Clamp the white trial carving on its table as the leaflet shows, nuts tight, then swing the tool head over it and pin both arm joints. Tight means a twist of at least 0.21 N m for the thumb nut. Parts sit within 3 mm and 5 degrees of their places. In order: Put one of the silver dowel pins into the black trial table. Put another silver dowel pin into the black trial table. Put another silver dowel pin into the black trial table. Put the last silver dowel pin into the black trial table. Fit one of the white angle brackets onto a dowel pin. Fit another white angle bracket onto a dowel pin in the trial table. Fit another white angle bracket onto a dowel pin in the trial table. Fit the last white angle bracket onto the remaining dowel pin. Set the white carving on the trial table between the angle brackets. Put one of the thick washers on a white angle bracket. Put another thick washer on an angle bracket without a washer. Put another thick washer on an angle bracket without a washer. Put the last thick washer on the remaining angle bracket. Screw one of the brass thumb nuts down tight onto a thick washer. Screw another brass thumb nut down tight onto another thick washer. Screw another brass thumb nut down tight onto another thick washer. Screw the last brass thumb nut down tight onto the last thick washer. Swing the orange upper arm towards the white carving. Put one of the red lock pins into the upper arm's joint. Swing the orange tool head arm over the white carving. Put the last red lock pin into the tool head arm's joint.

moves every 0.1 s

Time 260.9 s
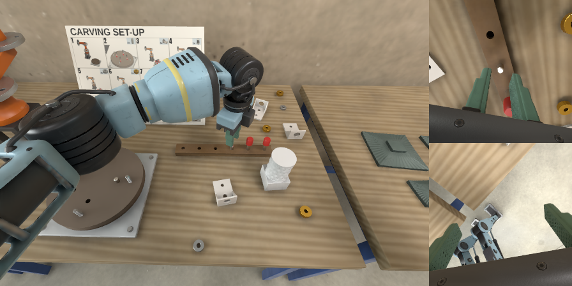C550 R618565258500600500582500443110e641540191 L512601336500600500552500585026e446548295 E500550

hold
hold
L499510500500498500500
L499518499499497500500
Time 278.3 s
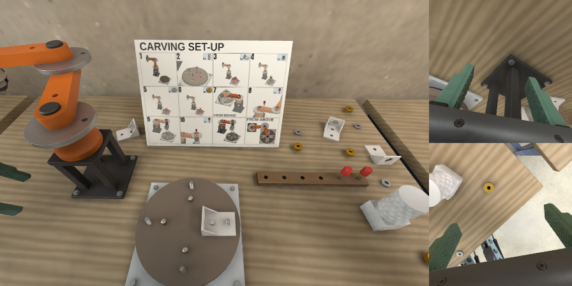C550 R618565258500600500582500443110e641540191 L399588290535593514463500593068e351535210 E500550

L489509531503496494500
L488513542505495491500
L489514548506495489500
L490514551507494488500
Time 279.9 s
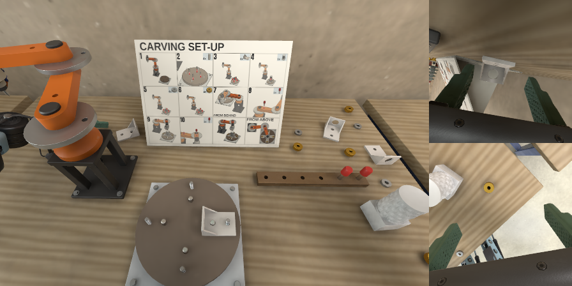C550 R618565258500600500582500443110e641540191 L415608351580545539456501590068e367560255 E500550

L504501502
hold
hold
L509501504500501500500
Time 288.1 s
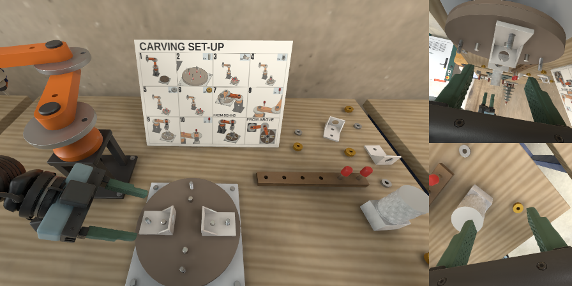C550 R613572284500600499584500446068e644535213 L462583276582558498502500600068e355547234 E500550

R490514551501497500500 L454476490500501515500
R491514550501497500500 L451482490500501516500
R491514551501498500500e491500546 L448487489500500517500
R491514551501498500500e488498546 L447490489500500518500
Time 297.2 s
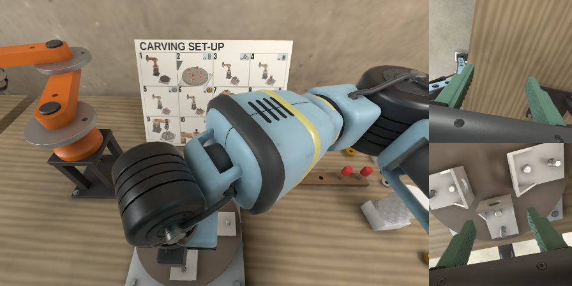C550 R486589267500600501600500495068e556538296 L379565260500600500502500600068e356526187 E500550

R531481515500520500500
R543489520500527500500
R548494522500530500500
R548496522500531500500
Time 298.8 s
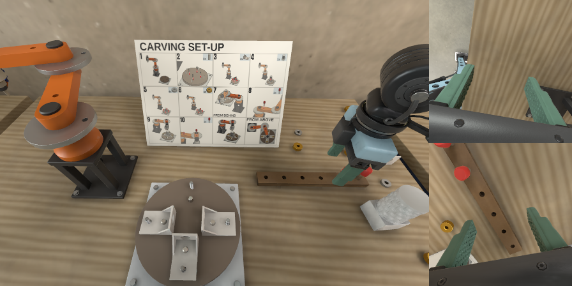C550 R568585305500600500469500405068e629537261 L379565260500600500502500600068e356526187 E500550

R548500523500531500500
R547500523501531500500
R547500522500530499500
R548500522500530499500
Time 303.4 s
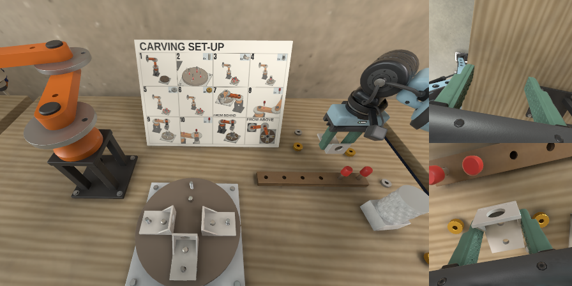C550 R576596329500600501400500500048e624541267 L379565260500600500502500600068e356526187 E500550

R448494495e480497522
R448495492
R449494489
R449493487
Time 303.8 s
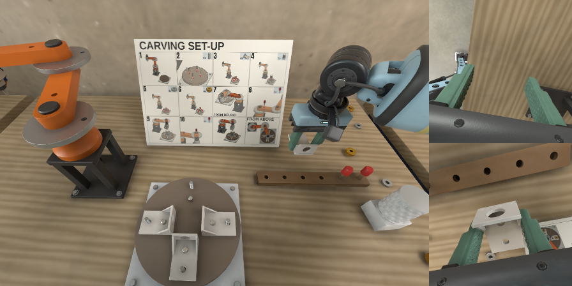C550 R553593325500600501400500500048e614540277 L379565259500600500502500600068e356526187 E500550

R450494485
R450494482
R452494481500501500500e471496518
R452494479e469495517
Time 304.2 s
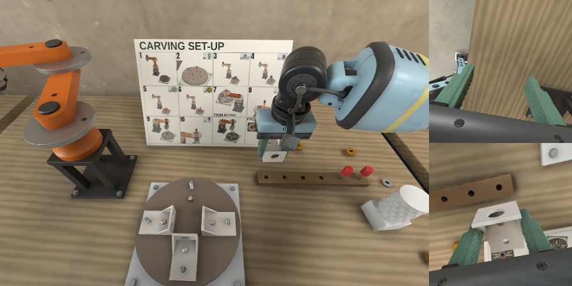C550 R532591317500600501400500500048e602539286 L379565260500600500502500600068e356526187 E500550

R453494477e467497516
R454494475e466498515
R454494474e464497514
R454495474e462497512
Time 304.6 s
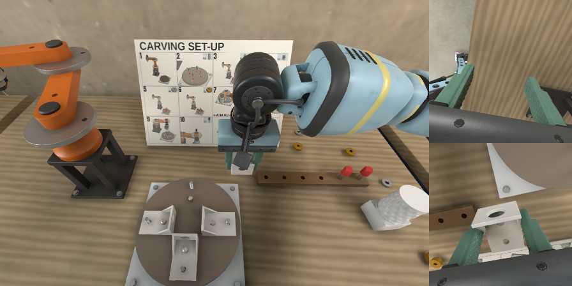C550 R511589306500600501400500501048e587538292 L379565260500600500502500600068e356526187 E500550

R454496475e460498510
R454498475499501501500e459499508
R455502475
R464508480
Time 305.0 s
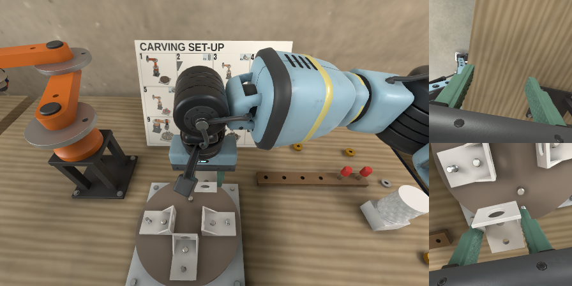C550 R491589296500600500400500502048e568538296 L379566260500600500502500600068e356526187 E500550

R474512485
R487509493
R496503498
hold
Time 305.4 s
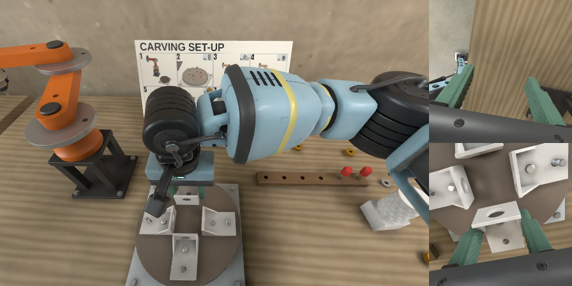C550 R484593292500600500400500502048e561540296 L379565260500600500502500600068e356526187 E500550

hold
R502501501
R503502502501500499500
R502503501
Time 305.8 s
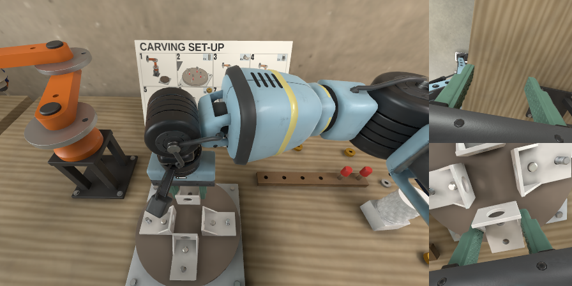C550 R484594292500600501400500502048e561540296 L379565260500600500502500600068e356526187 E500550

R500504500500500500500
R500507500
R500511500
R500514500
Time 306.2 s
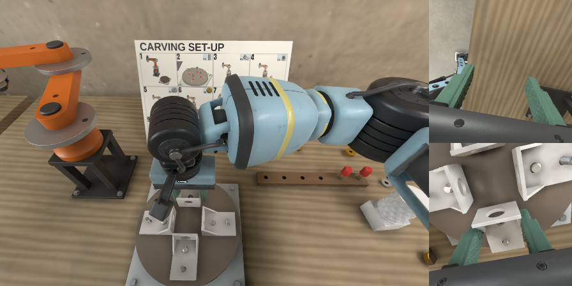C550 R484598292500600501400500502048e561542296 L379565260500600500502500600068e356526187 E500550

R500514500
R500508500
hold
hold
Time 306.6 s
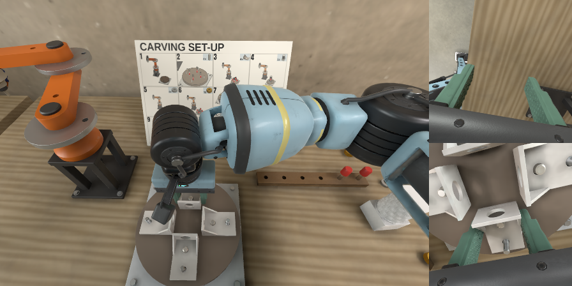C550 R484601292500600501400500502048e561544296 L379565260500600500502500600068e356526187 E500550

R500501500500500500534
hold
hold
hold
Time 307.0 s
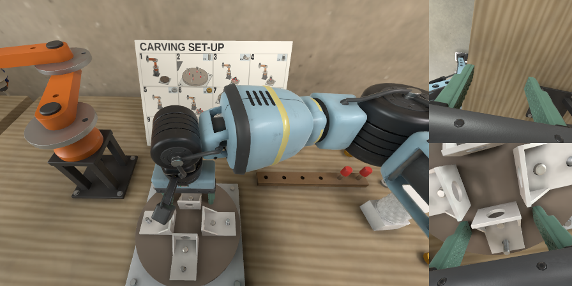C550 R484601292500600501400500502082e561544296 L379565260500600500502500600068e356526187 E500550

hold
hold
R500494500
R500482500
R502474500
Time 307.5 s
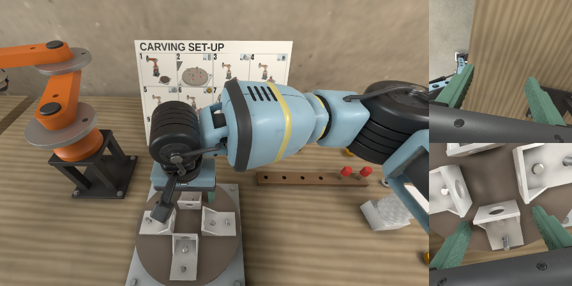C550 R484597292500600501400500502082e561543296 L379565260500600500502500600068e356526187 E500550

R506471500
R518474499
R536479499500499500500
R548485498
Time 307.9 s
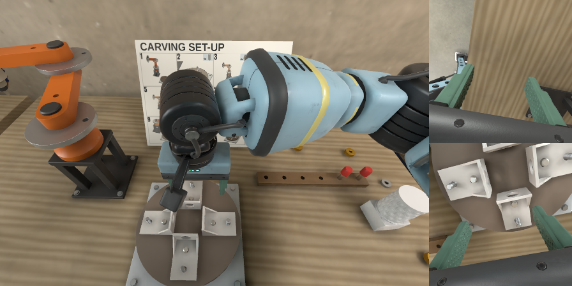C550 R493586292500600501400500501082e570537296 L379566260500600500502500600068e356526187 E500550

R553490498
R553493497
R553495497e553496482
R553496497500499499500e552496478
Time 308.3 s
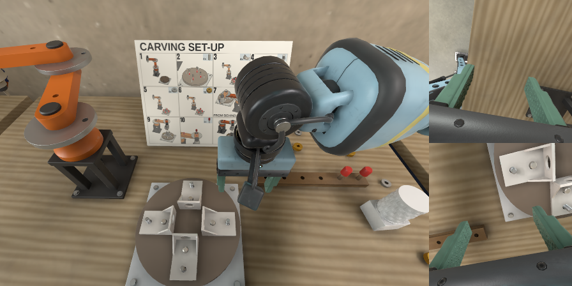C550 R516583291500600501400500501082e593535290 L379565260500600500502500600068e356526187 E500550

R554496497e552497473
R554495498499499500500
R553496498
R553496498500499499500
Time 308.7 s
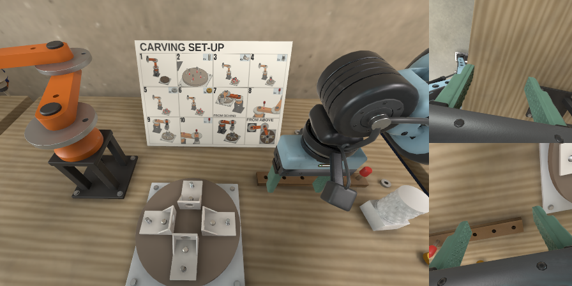C550 R540581290499600501400499499082e616535276 L379566260500600500502500600068e356526187 E500550

R553496498
R553496497
R553496497
R553496498500499500500
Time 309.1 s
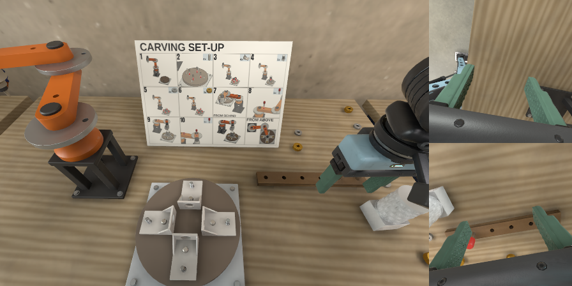C550 R563579288500600501400500498082e633536256 L379566260500600500502500600068e356526187 E500550

R553496498
R553497497
R553499497
R548502498500499499500
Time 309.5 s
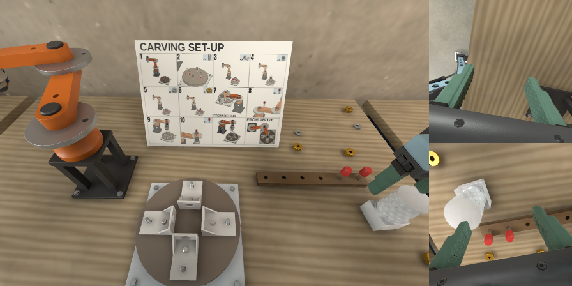C550 R587578287499600501400499498082e642536234 L379566260500600500502500600068e356526187 E500550

R540505499
R526506499
R511503500
hold
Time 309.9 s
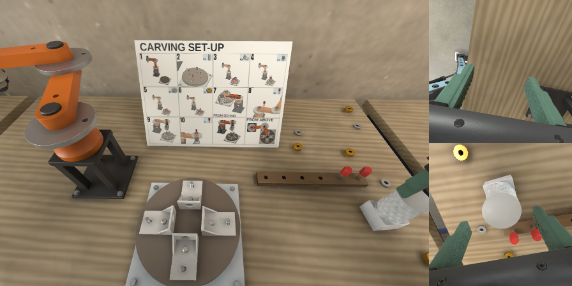C550 R599580287500600501400500497082e644536225 L379566260500600500502500600068e356526187 E500550

hold
R500500500
R499505499500499500500
R498515498499497500500
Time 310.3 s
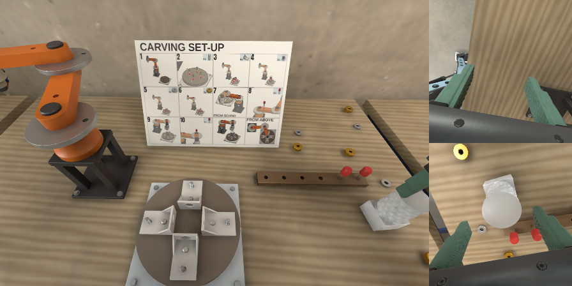C550 R599580287500600501400500496082e644536225 L379566260500600500502500600068e356526187 E500550

R498521498499497500500
R499522499500498500500
R500520499
R500519499
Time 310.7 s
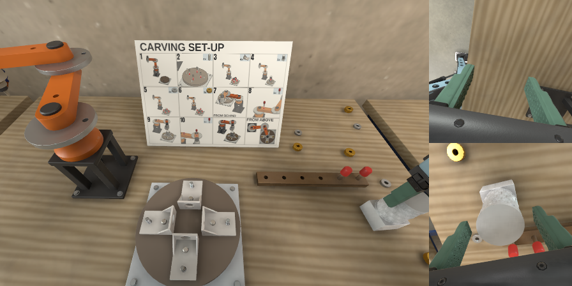C550 R598590286500600500400500493082e644538224 L379566260500600500502500600068e356526187 E500550

R500514500
hold
hold
hold
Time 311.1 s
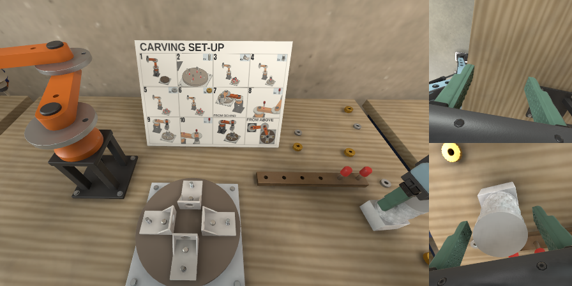C550 R598593286500600500400500493082e644538224 L379566260500600500502500600068e356526187 E500550

R500500500500500499460
R500500500500500500460
R500500500500500500460
R500500500500500500460
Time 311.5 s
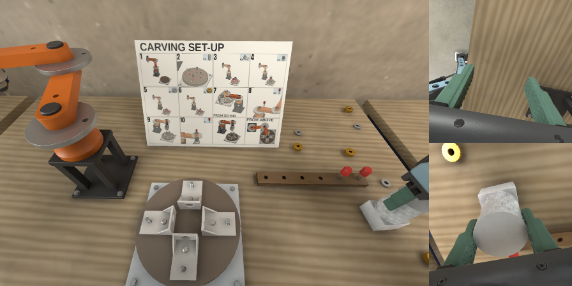C550 R598593286500600500400500493056e644538224 L379566260500600500502500600068e356526187 E500550

R500500500500500500490
R500500500500500500490
R497492500500500500490
R491478500
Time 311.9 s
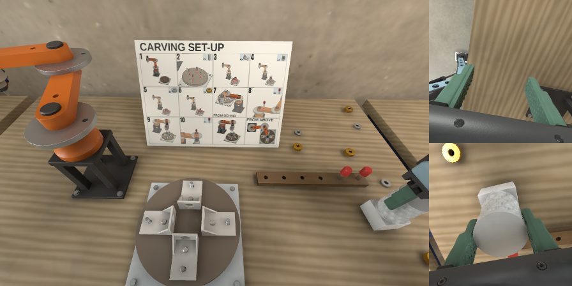C550 R597591286500600500400500493056e644538224 L379566260500600500502500600068e356526187 E500550

R478469499
R464470498500501500500e495496529
R454476498e491495539
R449482497500501500500e487494545
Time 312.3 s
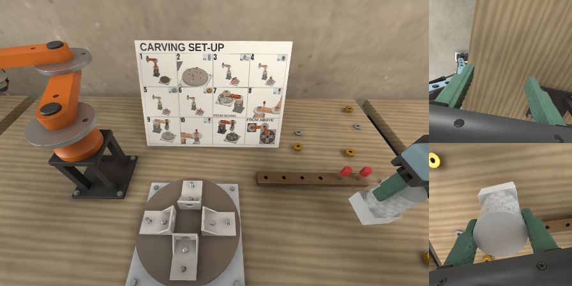C550 R581579285501600501400501494056e641536236 L379565260500600500502500600068e356526187 E500550

R447487496500502500500e483494548
R447490497e478493550
R447491497
R447492497499501500500
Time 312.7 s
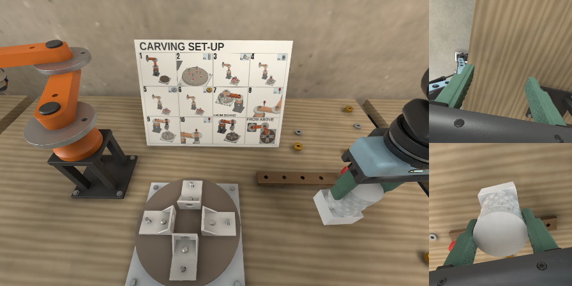C550 R557574283501600501400501496056e631533258 L379565260499600500502500600068e356526187 E500550

R446492497
R446492496500501501500e457489545
R447491496501502501500e454488540
R447491497e452486536
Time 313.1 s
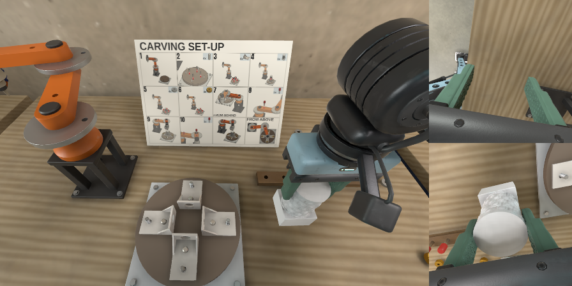C550 R534571282501600501400501498056e612529279 L379565260500600500502500600068e356527188 E500550

R447492497500501501500
R447492497
R447492497500501500500
R446492496
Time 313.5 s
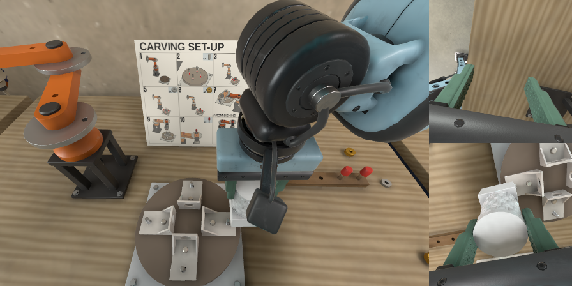C550 R510568280501600500400501500056e588524291 L379565260499600500502500600068e356526187 E500550

R446494496500501501500
R447497497500502501500
R453503497
R463510498
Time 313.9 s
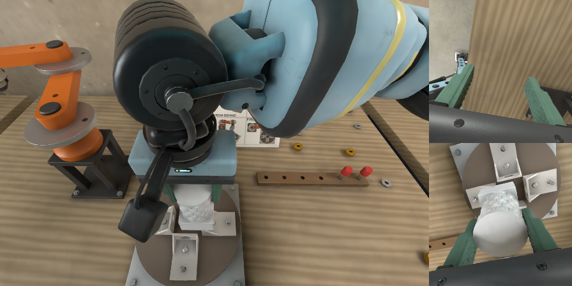C550 R488568279501600500400501501056e565521295 L379565260500600500502500600068e356526187 E500550

R477511499
R491505500
hold
hold
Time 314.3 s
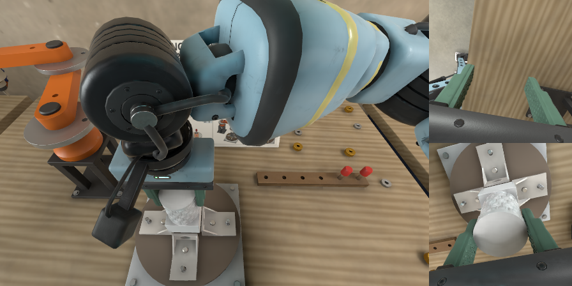C550 R484570279500600500400500501056e559522295 L379565260500600500502500600068e356526187 E500550

hold
R500502501500501500500
R501505501
R501508501
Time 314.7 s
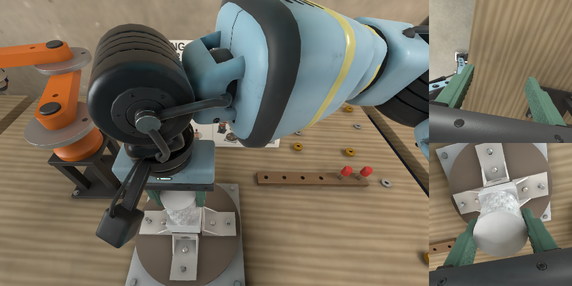C550 R484572279500600501400500502056e559523295 L379565260500600500502500600068e356526187 E500550

R500511500500500501500
R500513500
R500514500
R500515500
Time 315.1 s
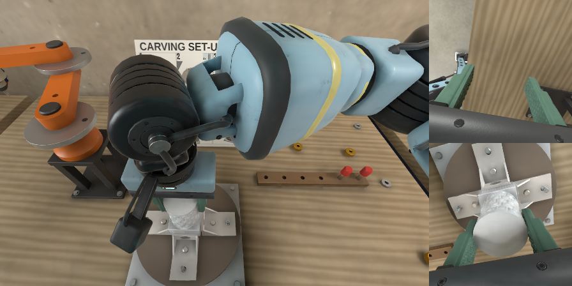C550 R484578279499600500400499502056e560527296 L379565260500600500502500600068e356526187 E500550

R500514500
R500508500e500500500
hold
hold
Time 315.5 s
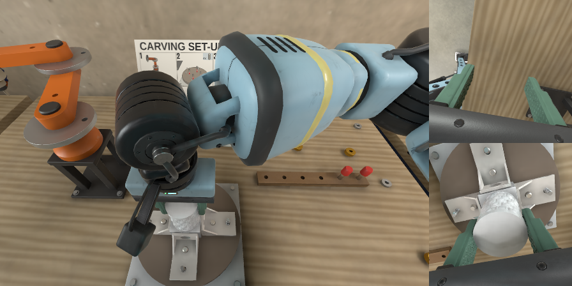C550 R484581279500600500400500502056e560527296 L379565260500600500502500600068e356526187 E500550

hold
R501501500500500500526
hold
hold
hold
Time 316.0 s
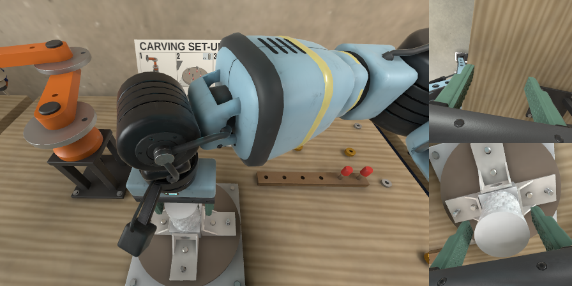C550 R484581279500600500400500502082e560528296 L379565260500600500502500600068e356526187 E500550

hold
hold
R500494500
R500483500
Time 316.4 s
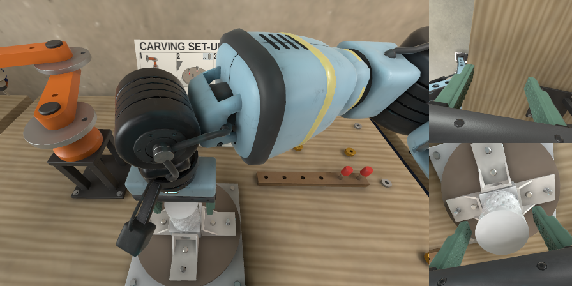C550 R484579279500600500400500502082e560527296 L379565260500600500502500600068e356526187 E500550

R503475501
R509472503
R522477507
R538487511
